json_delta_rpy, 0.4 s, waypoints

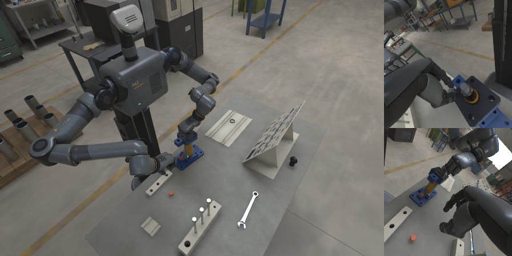R 409 -205 1031, 0 11 -99, -2 99 11, 14, tips 17 25 123, 25 67 125, 6 44 75, -13 40 67. L 337 11 1023, -12 2 -99, 37 93 -3, 5, tips 17 -28 124, 24 -55 125, 6 -45 64, -14 -43 57. Base. Camera 884 -540 1839, -48 53 -70, 78 63 -6

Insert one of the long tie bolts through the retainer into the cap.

{"right": {"position": {"x": 0.3, "y": 0.0, "z": -0.5}, "rotation": {"roll": 0.0, "pitch": -0.1, "yaw": 0.6}, "thumb": {"thumb_x": 0.0, "thumb_y": 0.1, "thumb_z": 0.0}, "index": {"index_x": -0.1, "index_y": 0.2, "index_z": 0.0}, "middle": {"middle_x": 0.0, "middle_y": 0.0, "middle_z": 0.2}, "ring": {"ring_x": -0.1, "ring_y": -0.3, "ring_z": -0.7}}, "left": {"position": {"x": 0.2, "y": -0.3, "z": -5.5}, "rotation": {"roll": 0.2, "pitch": 0.4, "yaw": 0.0}, "grip": 0.00, "thumb": {"thumb_x": 2.5, "thumb_y": -13.0, "thumb_z": -3.3}, "index": {"index_x": -1.0, "index_y": 12.9, "index_z": -5.4}, "middle": {"middle_x": 0.0, "middle_y": -0.1, "middle_z": 0.0}, "ring": {"ring_x": 0.1, "ring_y": -0.1, "ring_z": 0.0}}, "base": {"forward": 0.9, "left": 0.0, "turn_left": 0.0}}
